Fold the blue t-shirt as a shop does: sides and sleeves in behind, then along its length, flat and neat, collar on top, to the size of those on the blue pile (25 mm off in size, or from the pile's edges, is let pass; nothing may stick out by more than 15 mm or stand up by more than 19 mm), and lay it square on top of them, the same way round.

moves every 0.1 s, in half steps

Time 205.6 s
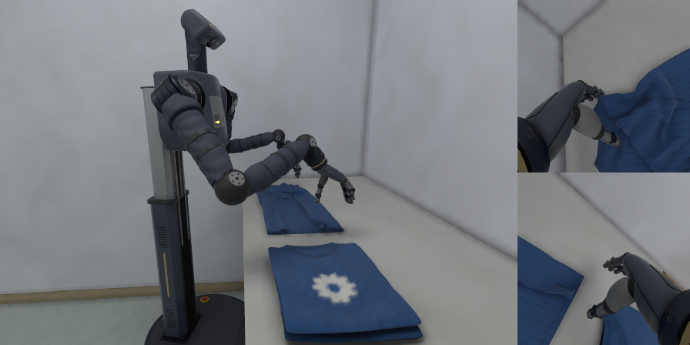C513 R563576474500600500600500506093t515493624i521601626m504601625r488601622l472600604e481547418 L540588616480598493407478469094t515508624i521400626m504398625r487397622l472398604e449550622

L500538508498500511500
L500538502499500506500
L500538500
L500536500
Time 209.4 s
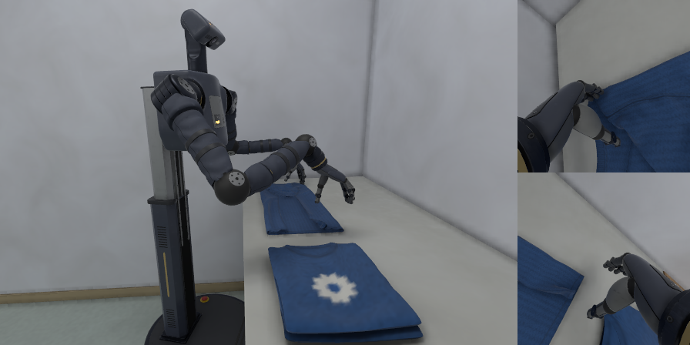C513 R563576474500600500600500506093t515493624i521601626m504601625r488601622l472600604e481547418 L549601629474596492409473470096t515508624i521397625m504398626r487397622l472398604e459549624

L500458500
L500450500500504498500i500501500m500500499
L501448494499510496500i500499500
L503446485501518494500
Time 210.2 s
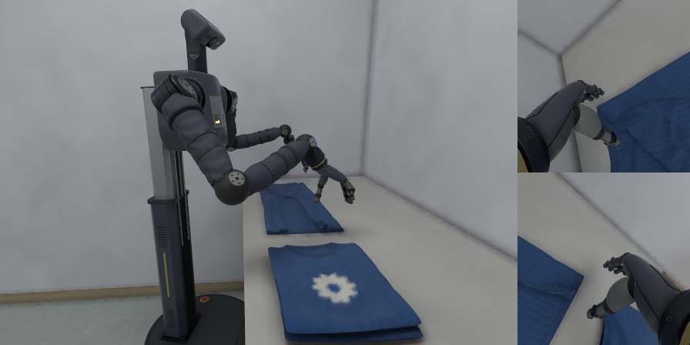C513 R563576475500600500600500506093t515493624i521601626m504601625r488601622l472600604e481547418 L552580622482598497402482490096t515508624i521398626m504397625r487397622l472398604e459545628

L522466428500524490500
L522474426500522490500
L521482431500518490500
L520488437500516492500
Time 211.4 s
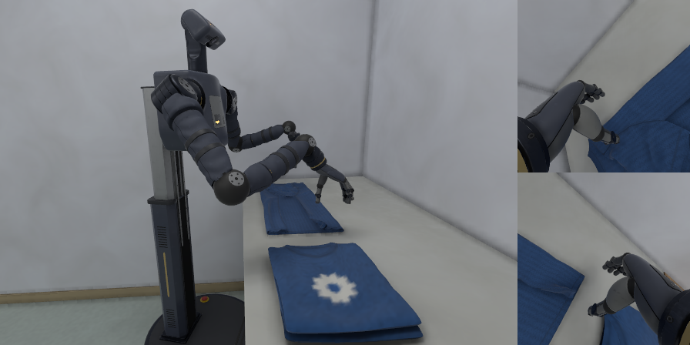C513 R562576475500600500600500508079t515500625i521594626m504593626r488594622l472598605e481547418 L559574598492600501401492514081t515501625i521406626m504404626r487404622l472404606e467546627

R473500497500486500500t500509499i500491499m500488499r500488500l500490504 L508500458500512498500t500489500i500510500m500511500r500511500l500507503
R471500498500484500500t500509500i500489500m500488500r500488500l500488502 L509500453500512498500t500488500i500511500m500512500r500511500l500512502
R469502498500482500500t500511500i500487500m500488500r500488500l500488500 L509500451498514498500t500488500i500511500m500512500r500511500l500513501
R469502498500482500500t500511500i500488500m500495500r500495500l500491499 L510500447498516498500t500490500i500511500m500512500r500512500l500510499
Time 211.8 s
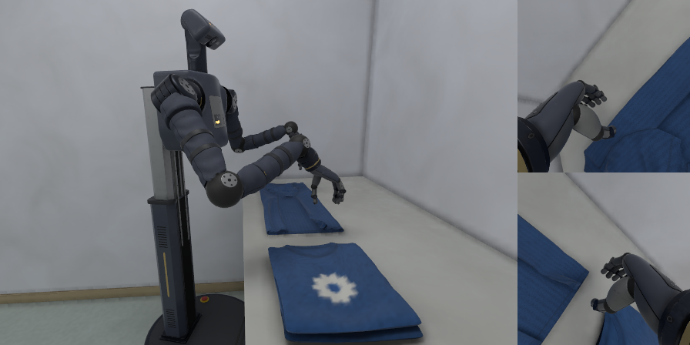C513 R555576474500600500598500520051t515513625i521579625m504578625r488578622l473581610e476547413 L561574588493600501403493523052t515486625i521420626m504419626r487418622l472419610e471547625

R467500498500482500500t500508500i500495500m500495500r500495500l500497500 L509500443500516498500t500499500i500501500m500501500r500507500l500504499
R465500499500480500500t500502500i500497500l500496500 L511500441500516498500t501488498i500507499m500504499r500505500l500503500
R463502497500478502500m500499500 L510500437498518498500t500497500i500504500m500504500
R463502499500476502500t500510498i500493499m500497499 L509500435498520498500t500499500i500502500m500502500l500502500
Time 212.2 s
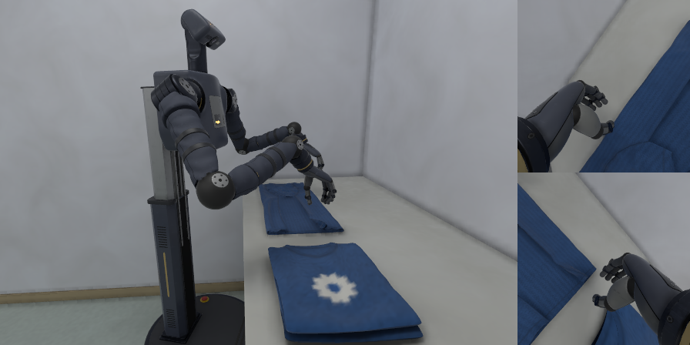C513 R548577474500600500594500534039t515519625i521573625m504573625r488573622l473575609e472546408 L563574575494600501407494535035t516477624i521428625m504426625r487426622l472424609e478549622

R463500499500476500500t500503500i500499500m500499500 L509502433500520498500t501487497i500509498m500505499
R463502499500476500500t500499500 L509502431500520498500t500501500i500500499m500501500
R461502500500476500500t500496501 L508502429498522498500t499503501i500498500
R461502500500474502500t500498500 L508502427497524496500
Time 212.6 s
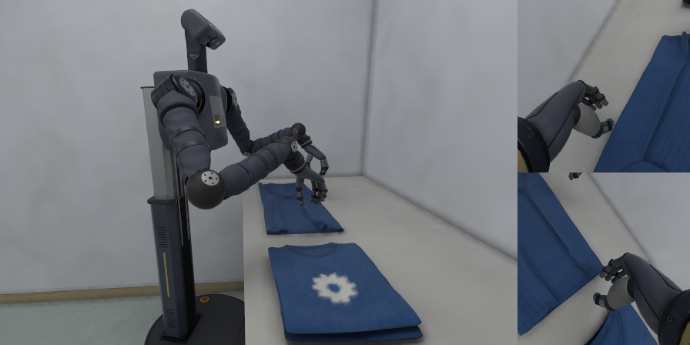C513 R540577474501600499586500551035t515522624i521571625m504572625r488573622l473575609e467544402 L565574560496600502413495549033t515476624i521429625m504428625r487427622l472425609e485551616

R463502499500472502500 L507502425497524496500
R465502499500472500500 L507502425498522498500t500501500
R465504501502474500500 L507504425498522498500
R465504501502474500500 L507504425497524496500
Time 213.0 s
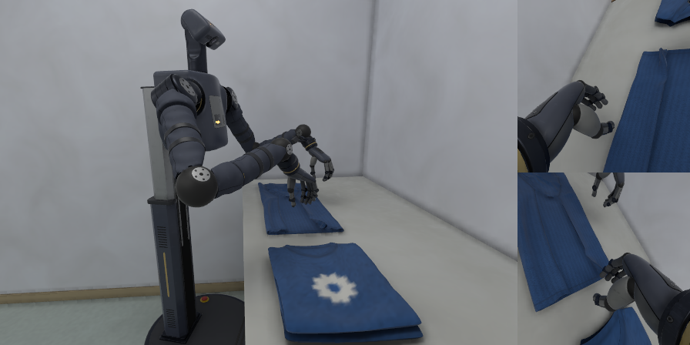C513 R532578474501600500574500567036t515521624i521572625m504572625r488573622l473575609e463540397 L567575544497600501423497564036t515479625i521428625m504428626r487427622l472425609e493553608

R467504500500472500500 L505504424497524496500
R470504502500472502500 L505502425497522496500
R472504504500472502500 L506504427500522498500
R474504503500474500500 L504506428500524498500
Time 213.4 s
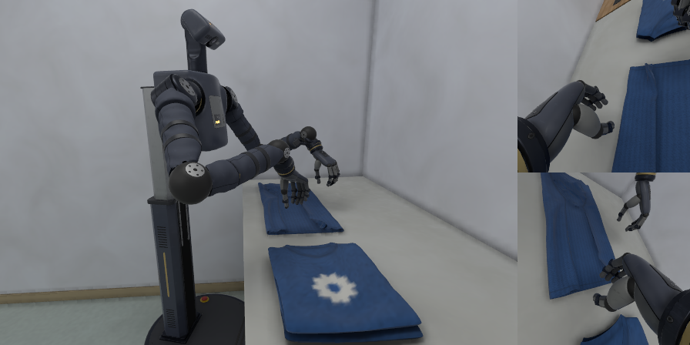C513 R525578475500600500558500581036t515521624i521572625m504572625r488573622l473575609e461537394 L568576528500600500435499576036t515479625i521428625m504428626r487427622l472425609e500554598

R476508503500474500500 L502510430498524498500
R476512505500474500500 L501514433498524500500
R477514507500474500500 L499520435500524500500
R479518508500476502500 L500524437500522498500
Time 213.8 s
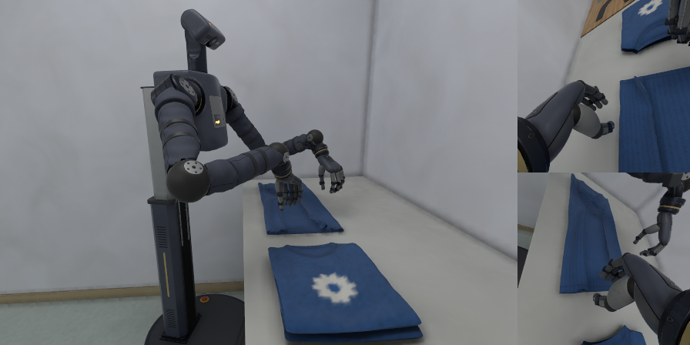C513 R520581476501600500541500591036t515521624i521572625m504572625r488573622l473575609e460536393 L568579513500600500450500587036t515479625i521428625m504428626r487427622l472425609e506554589

R482524510500476502500 L498526439500522498500
R484526509500478500500 L496528442500520500500
R484526511500480500500 L497528445498520500500
R484528511500480500500 L496530448498518500500
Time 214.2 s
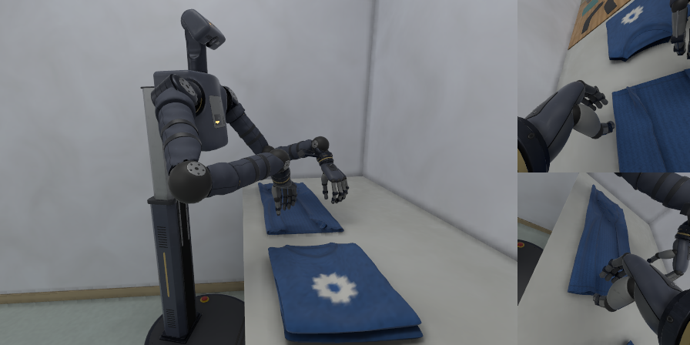C513 R516586478500600500526500597036t515521624i521572625m504572625r488573622l473575609e461537394 L568585500500600500465500594036t515479625i521428625m504428626r487427622l472425609e509554580

R486528511500480500500 L496528452500518500500
R488526511500482500500 L495528456500516500500
R492522510500484500500 L496526460500514498500
R492522510500486500500 L495524462500514498500
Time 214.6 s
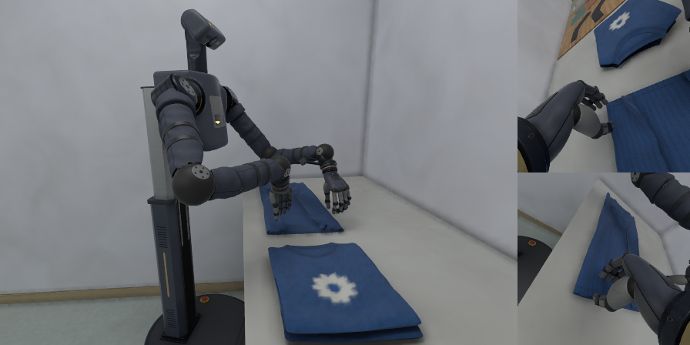C513 R514592480500600500512500599036t515521624i521572625m504572625r488573622l473575609e462539396 L567591490500600500477500597036t515479625i521428625m504428626r487427622l472425609e511554572

R492520510500486500500 L495522466500512500500
R493516507500490500500 L497516474498510500500
R497508505500494500500 L498508488
hold
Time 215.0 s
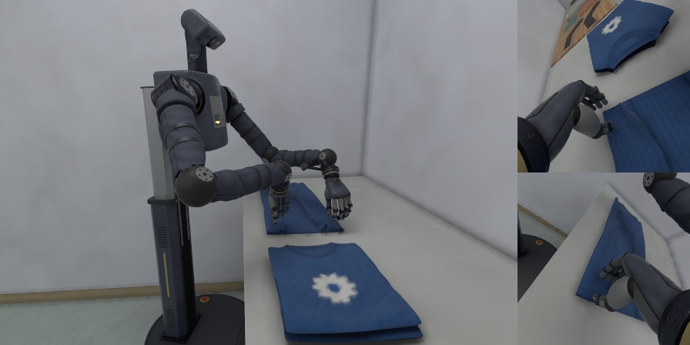C513 R513595481501600500504500600036t515521624i521572625m504572625r488573622l473575609e463541398 L566595485500600500484500599036t515479625i521428625m504428626r487427622l472425609e512553568

hold
L500498500
hold
hold
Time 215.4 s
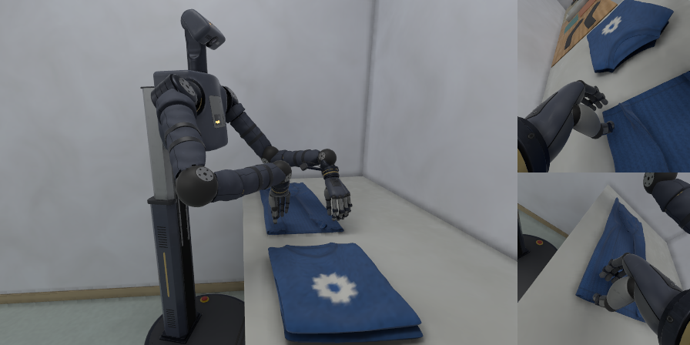C513 R513595482501600500504500600036t515521624i521572625m504572625r488573622l473575609e463541398 L566595485500600499484501599036t515479625i521428625m504428626r487427622l472425609e512553568

hold
L502498500
hold
hold
hold
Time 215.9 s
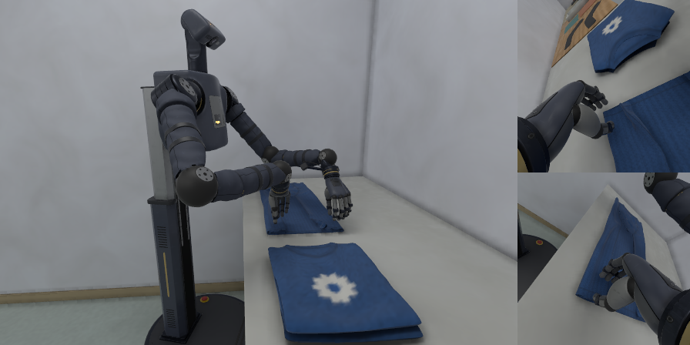C513 R513595482501600500504500600036t515521624i521572625m504572625r488573622l473575609e463541398 L566595485500600499484501599036t515479625i521428625m504428626r487427622l472425609e512553567

R500506500 L498506502
R500512502 L499514504
R499518504 L501520506
R499522506 L503522505
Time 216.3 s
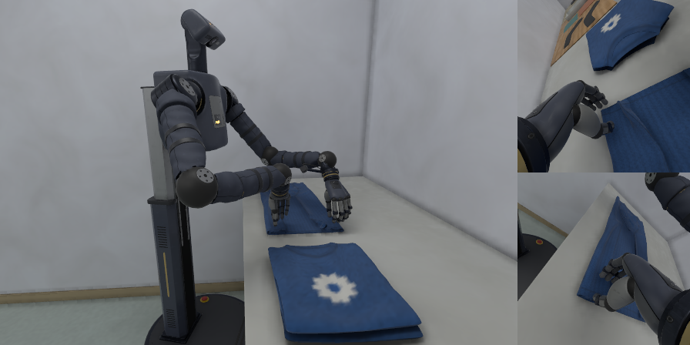C513 R513598482500600500504500600036t515521624i521572625m504572625r488573622l473575609e463541398 L566598486500600499484501599036t515479625i521428625m504428626r487427622l472425609e512554568

R499524504 L501524504
R500524502 L500524502
R500524502 L500526500
R500522502 L500524500
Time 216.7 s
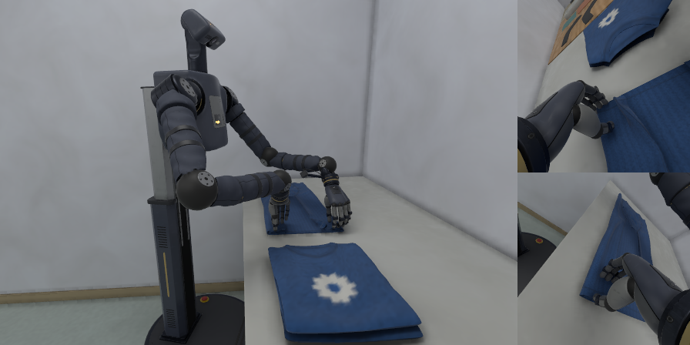C513 R513604483500600500504500600036t515521624i521572625m504572625r488573622l473575609e463543400 L567603486500600499484501599036t515479625i521428625m504428626r487427622l472425609e511554567

R500520500 L500520500
R500516500 L498516500
L498510500
Ri500501500
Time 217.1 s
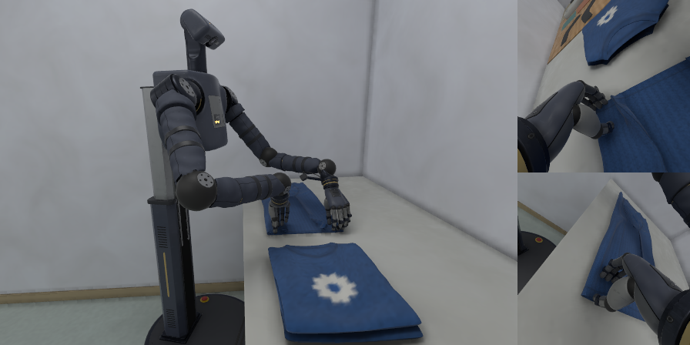C513 R513605483501600500504500600036t515521624i521571625m504572625r488573622l473575609e463544401 L567605486500600499484501599036t514479624i521428625m504428625r487427622l472425609e510555567

R500508498
Ri501502500
Ri501501500r500499500l500499500 Lt501498500m500501500r500502500l500501500
R500506500t500505500i500496500m500496500r500495500l500495500 L501506504t501494500i500504500m500505500r500506500l500505500
R501506504 L499506506
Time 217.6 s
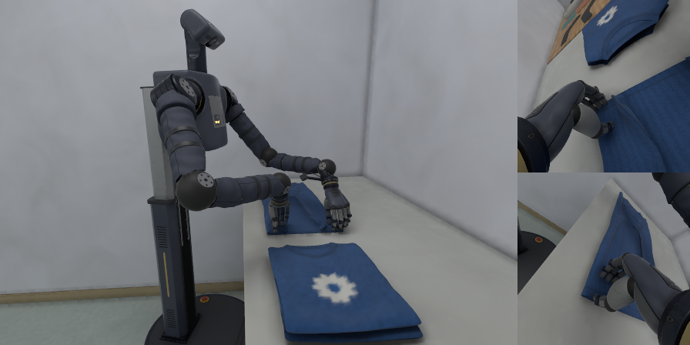C513 R513605483501600500504500600035t515521624i521571625m504571625r488572622l472573609e463544401 L567605486500600499484501599034t515478625i521429625m504429625r487429622l472427609e510555567

R499506506m500495500r500495500l500495500 L498506509t500495500i500504500m500505500r500506500l500505500
R500506508t500504500i500496500m500496500r500495500l500495500 L498506511t500495500i500504500m500504500r500506500l500505500
R500506508t500504500m500496500r500495500l500495500 L500506510t501495500i500504500m500504500r500506500l500505500
R500506508t500505500i500497500m500496500r500495500l500495500 L500506510t501495500i500504500m500504500r500506500l500505500
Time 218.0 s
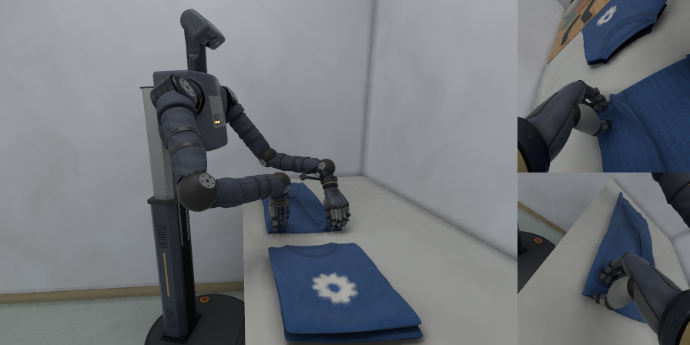C513 R513605484501600500504500600026t515525624i521565625m504565625r488565622l472566609e463545402 L566605487500600499484501599022t514471625i521434625m504435625r487437622l472434609e510555568

R500506508t500505500i500497500m500496500r500495500l500495500 L498504511t501495500i500504500m500504500r500506500l501505500
R500506508t501505500i500497501m500496501r500495500l500495500 L498504511t500495500i500504500m500504500r500506499l501505500
R500506508t501506500i500497501m500496501r500495500l500495500 L498506511t500495500i500505500m500505500r500506499l500505500
R500506508t501506500i500496500m500495500r500495500l500495500 L498506511t500495500i500505500m500505500r500506500l500505500
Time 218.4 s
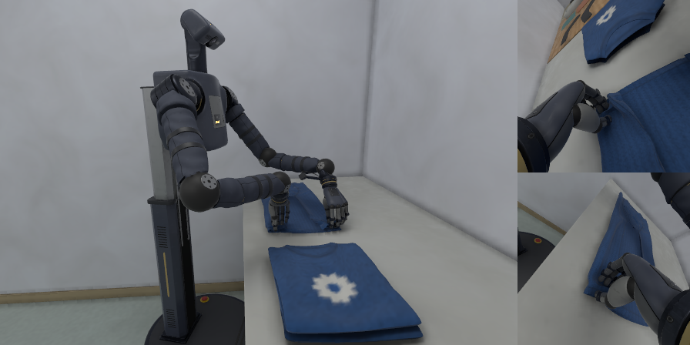C513 R513605486501600500504500600017t514529625i521560625m504560626r488558622l472560609e464546403 L566605489500600499484501599011t514465624i521438625m504440625r487445621l473440609e509556570

R499508506t501506500i500495500m500495500r500495500l500495500 L500504510t501495500i500505500m500505500r500505500l500505500
R501508504t501507500i500495500m500495500r500495500l500495500 Lt501495500i500506500m500505500r500505500l500505500
Rt501502499i500495500m500495500r500495500l500495500 Lt501495500i500506500m500505500r500505500l500505500
Ri500494500m500494500r500495500l501495500 L500506502t500494500i500508499m500505500l500505500
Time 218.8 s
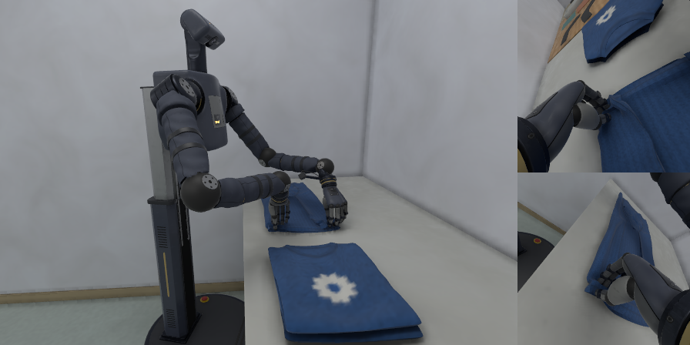C513 R513605487501600500504500600008t515532625i521555626m504554626r488552622l472553609e464546403 L566605490500600499484501599003t515462625i521442627m504445626r487451622l472447609e509556570

Ri500494499m500494499r500495500l501496500 Lt500492499i500509498m500506499l500504500
Ri500493498m500494499 Lt500497499i500507499m500506500
Rt501511497m500497498 Li499504498m500505499
Rt503526491i499489495m500495496l500499500 Lt502479493i498512496m501506497
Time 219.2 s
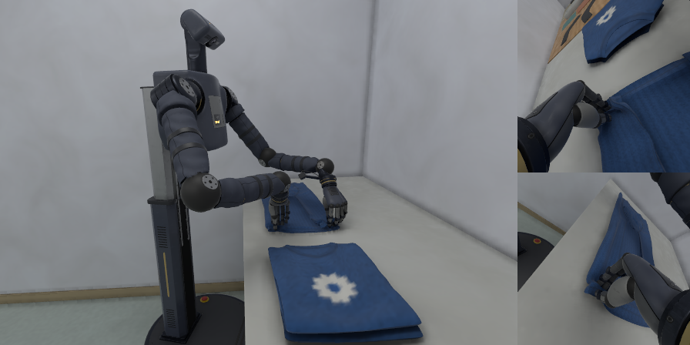C513 R513605487501600500504500600004t515530624i521550625m504549625r488547622l473549609e464546403 L566605490500600499484501599001t514464626i522446627m503449627r487453622l472451609e509556570

Rt505538484i498482491m501492495 Lt504464485i498518492m501509495
Rt505538482i498481490m501491495 Lt506454477i498522489m501511493
Ri498480490m501490495 Lm501512493
R500504500t505537481i498479490m500489494 L501504504m502513493
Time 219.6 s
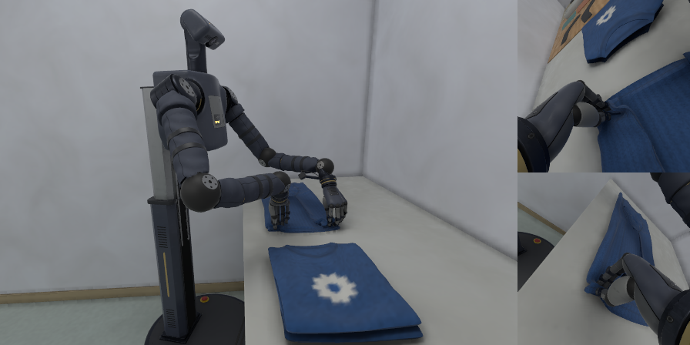C513 R513605487501600500504500600001t515534624i521550625m505551625r488548622l473549609e464546403 L566605490500600499484501599000t514460626i521446627m502447626r487453622l472451609e509556570

R500496500t505537481m500488494e505494495 L500496502
R500484500t505538481i498478489 L500486502
R500472500i498478489 L500472502
R500464500t506539481m503488495 L500462500
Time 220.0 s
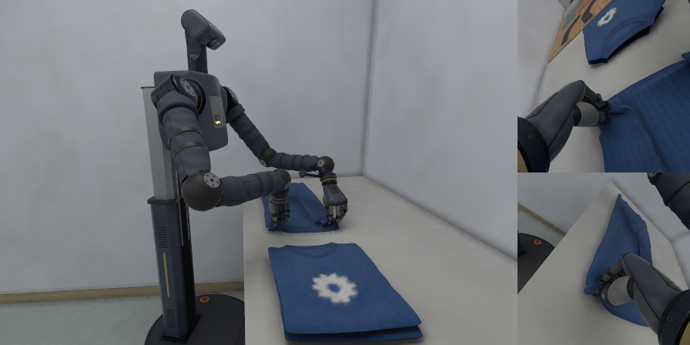C513 R513602487501600500504500600000t514535624i521550625m502550625r488547622l473549609e465544402 L566602490500600499484501599000t514460626i521446627m501447627r487453622l472451609e510555571

R499460496 L500460498
R499460494m501486493 L501460496
R501462494 L503460493
R500464492 L502464489
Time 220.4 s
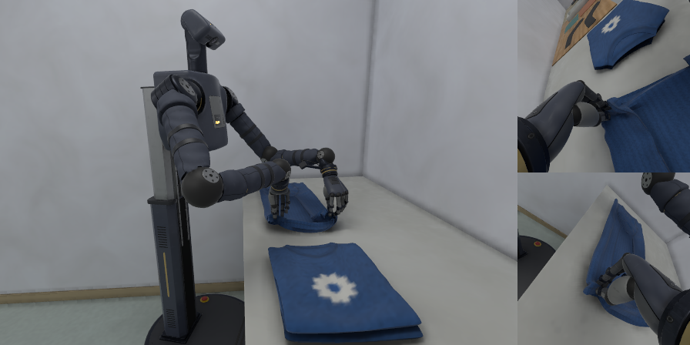C513 R513594486501600500504500600000t515535624i521550626m506551627r488547622l473549609e466542400 L566593489500600499483501599000t514460626i521446627m501447627r487453622l472451609e512554572

R500470492i497477488 L500470490
R500478492 L498476492
R501486496 L499488496
L500496498
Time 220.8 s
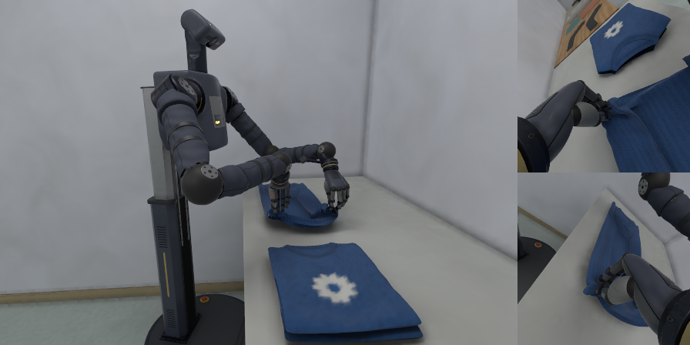C513 R513589485501600500504500600000t515535624i522550626m505551627r488547622l473549609e466539398 L566588488500600499484501599000t514460626i521446627m501447627r487453622l472451609e513553571

R500500500
hold
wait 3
L498502502
hold
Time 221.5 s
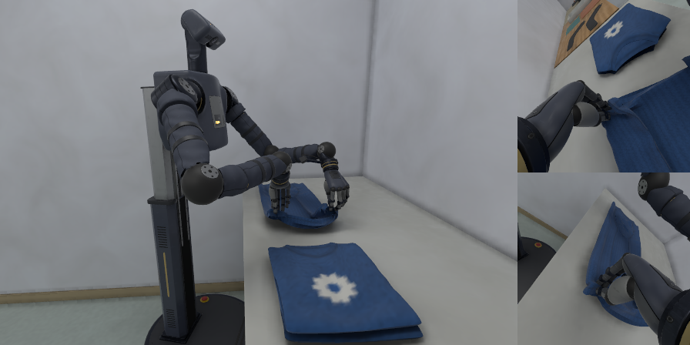C513 R513588485501600500504500600000t515535624i522550626m505551627r488547622l473549609e466539398 L566588488500600499484501599000t514460626i521446627m501447627r487453622l472451609e513553571

hold
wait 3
R499494494 L501494494
R500486488 L502486487
R502480481 L500480482
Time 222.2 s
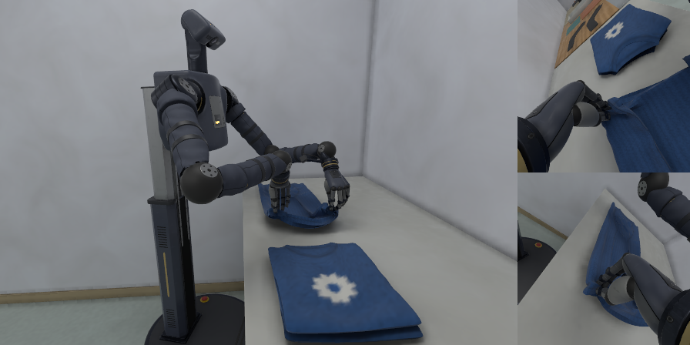C513 R513587483501600500504500600000t515535624i522550626m505551627r488547622l473549609e466538397 L566587487500600499484501599000t514460626i521446627m501447627r487453622l472451609e514552570

R502478479 L500478482
R500476480 L502474479
R502474479 L502472477
R502470477 L502470477
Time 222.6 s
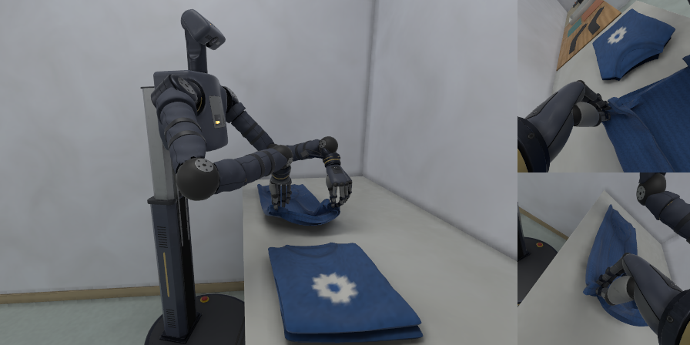C513 R513583479501600500504500600000t515535624i522550626m505551627r488547622l473549609e465535394 L566583483500600499484501599000t514460626i521446627m501447627r487453622l472451609e516550566

R501466475 L502466477
R501466475 L501466475
R501466475 L501464475
R502464477 L502464477
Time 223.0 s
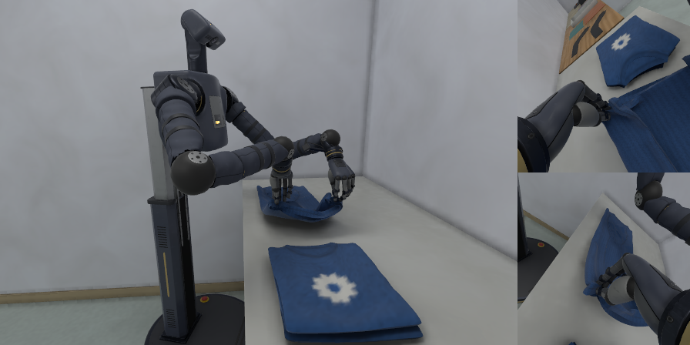C513 R514575474501600500504500600000t515535624i522550626m505551627r488547622l473549609e463530390 L567575477500600499484501599000t514460626i521446627m501447627r487453622l472451609e519547562

R502464479 L502462477
R502464479 L500464480
R502464479 L500464480
R500466482 L500466482
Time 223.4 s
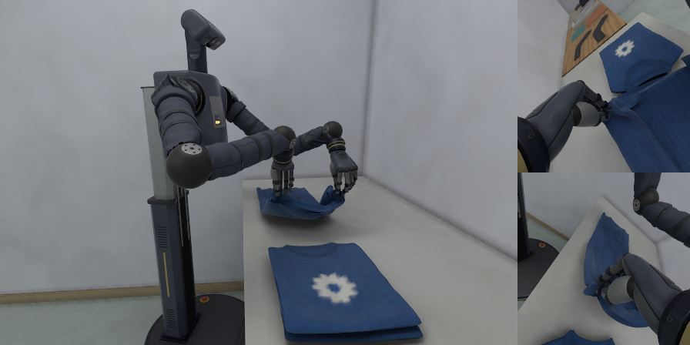C513 R514568469501600500504500600000t515535624i522550626m505551627r488547622l473549609e462526387 L567568473500600499484501599000t514460626i521446627m501447627r487453622l472451609e522544557

R501468484 L501466484
R501470485 L501470485
R500472488 L502472487
R500476490 L500476490
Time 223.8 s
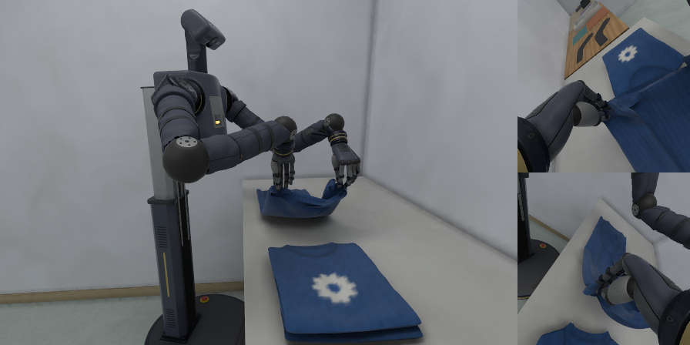C513 R514561466501600500504500600000t515535624i522550626m505551627r488547622l473549609e462523385 L567561469500600499484501599000t514459626i521446627m501447627r487453622l472451609e524540554

R500480492 L500480492
L501488496
L500496498
R500500500
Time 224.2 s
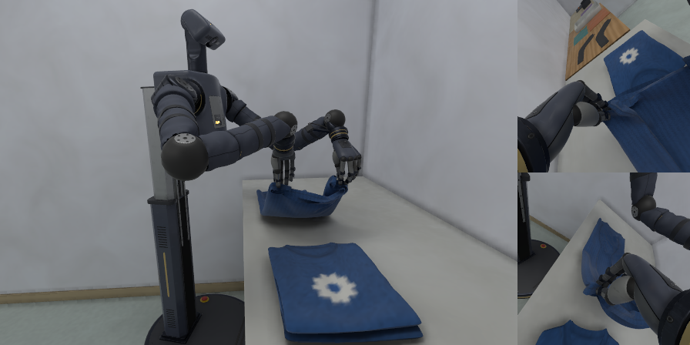C513 R514558465501600500504500600000t515535624i522550626m505551627r488547622l473549609e462521385 L567557468500600500484500599000t514460626i522446627m501447627r487453622l472451609e525539553

hold
hold
hold
hold
hold
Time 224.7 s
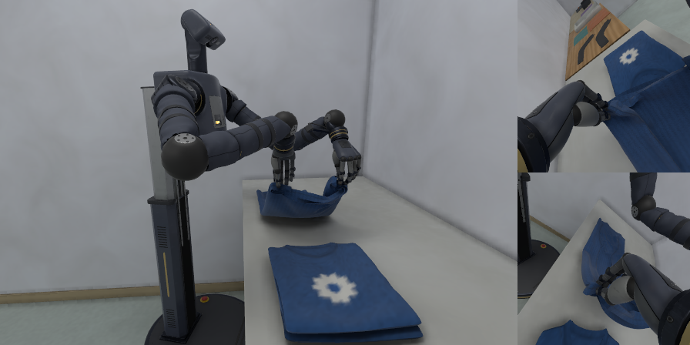C513 R514558465501600500504500600000t515535624i522550626m505551627r488547622l473549609e462521385 L567558468500600499484501599000t514459626i522446627m501447627r487453622l472451609e525539553

hold
hold
hold
hold
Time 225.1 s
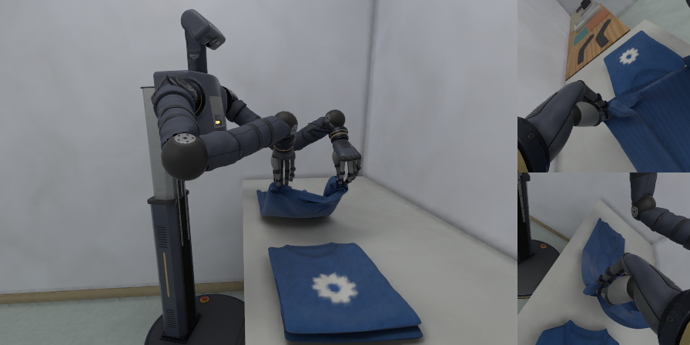C513 R514558465501600500504500600000t515535624i522550626m505551627r488547622l473549609e462521385 L567558468500600499484501599000t514459626i522446627m501447627r487453622l472451609e525539553

hold
hold
hold
hold
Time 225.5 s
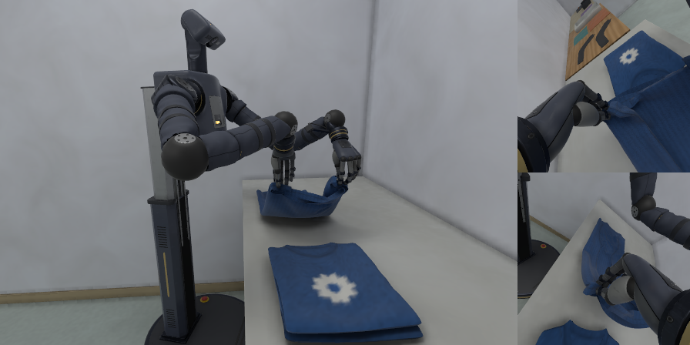C513 R514558465501600500504500600000t515535624i522550626m505551627r488547622l473549609e462521385 L567558468500600499484501599000t514459626i522446627m501447627r487453622l472451609e525539553

hold
hold
Lt505459478
hold
hold
Li497526488
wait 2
R497490515 L499490515
R496482529 L496482529
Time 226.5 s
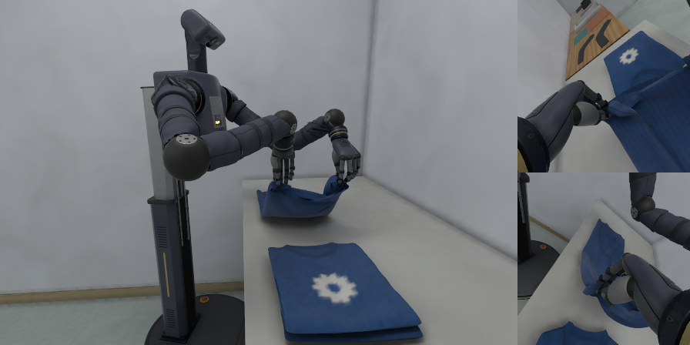C513 R514557466500600500504500600000t515535624i522550626m505551627r488547622l473549609e462522385 L567557469500600499484501599000t516457625i522444627m501449626r487453622l472451609e525539554

R494476542 L495476544e513492544
R492474551 L492474551e518482562
R491474557 L493474556e517480566
R492474561 L492476561
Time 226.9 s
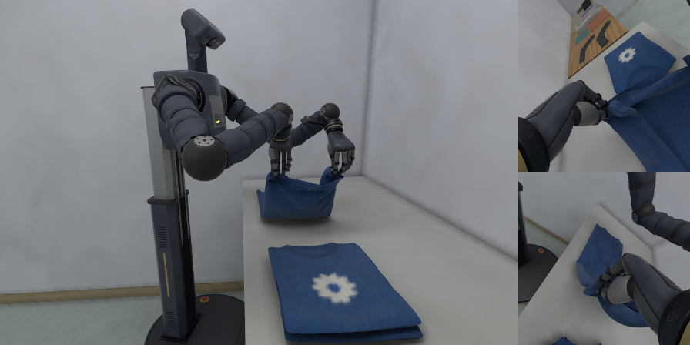C513 R512551477500600500504500600000t515535624i522550626m505551627r488547622l473549609e470523389 L565551481500600499483501599000t516457625i522444627m501449626r487453622l472451609e528536565

R491478567 L491478567
R489480569 L489480569
R490482571 L490482573
R490482573 L490484573
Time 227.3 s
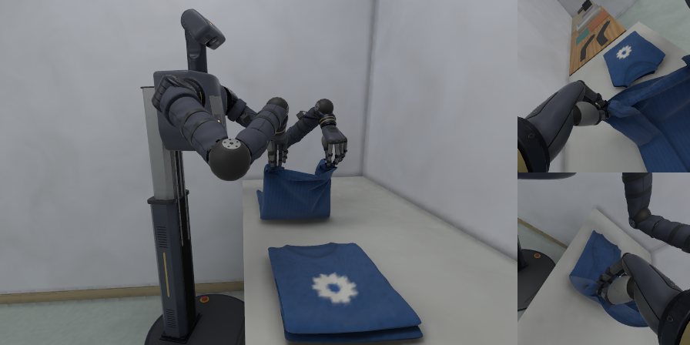C513 R511547493500600500504500600000t515535624i522550626m505551627r488547622l473549609e483526398 L563547496500600499483501599000t516457625i522444627m501449626r487453622l472451609e526537578

R490486571 L492486571
R491488567 L493488567
R492492563 L492492563
R493494556 L493494556
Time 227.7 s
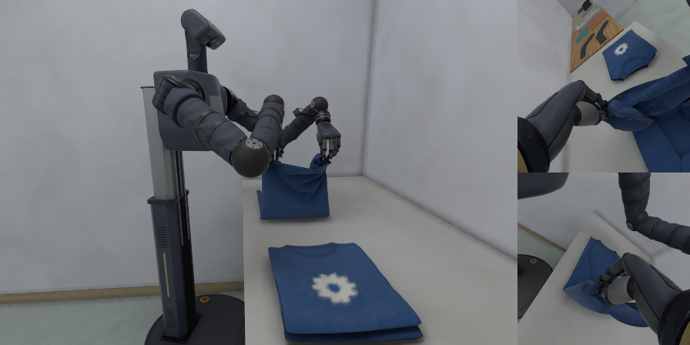C513 R509545507500600500504500600000t515535624i522550626m505551627r488547622l473549609e494527410 L562545510500600499484501599000t516457625i522444627m501449626r487453622l472451609e523537590

R495496548 L495496548
R496498540 L496498540
R496500523 L498500523
hold
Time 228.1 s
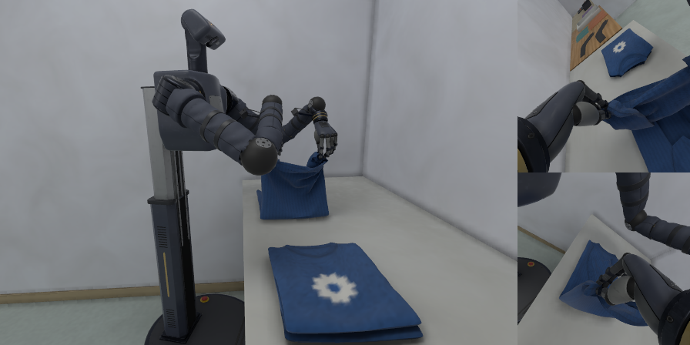C513 R508545514500600500504500600000t515535624i522550626m505551627r488547622l473549609e499528418 L561544517500600499484501599000t516457625i522444627m501449626r487453622l472451609e521537597

hold
hold
hold
hold
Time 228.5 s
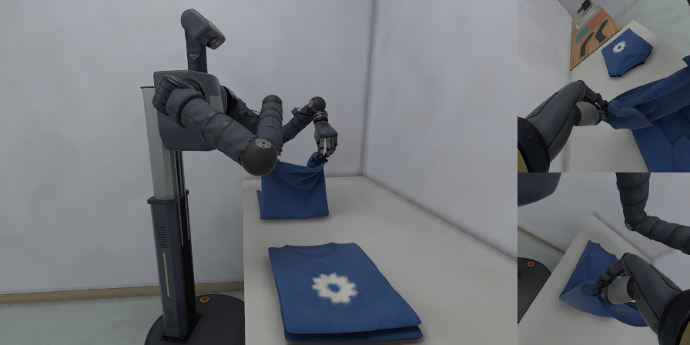C513 R508545514501600500504500600000t515535624i522550626m505551627r488547622l473549609e499528418 L561544517500600499484501599000t516457625i522444627m501449626r487453622l472451609e521537596

hold
B500500501
R499498496500502500500 L499500496 B500500504
L499500494500502500500 B500500507
